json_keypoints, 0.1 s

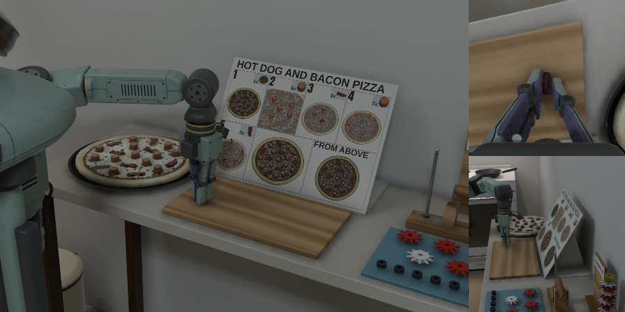R 646 -148 35, 0 0 -100, 22 97 0, 13. Camera -501 -775 711, 82 39 -41, 44 -90 3
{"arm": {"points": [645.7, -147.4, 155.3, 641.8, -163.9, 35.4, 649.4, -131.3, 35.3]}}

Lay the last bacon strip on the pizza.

{"arm": {"points": [646.0, -140.4, 179.3, 642.2, -155.0, 59.4, 649.6, -126.3, 59.3]}}
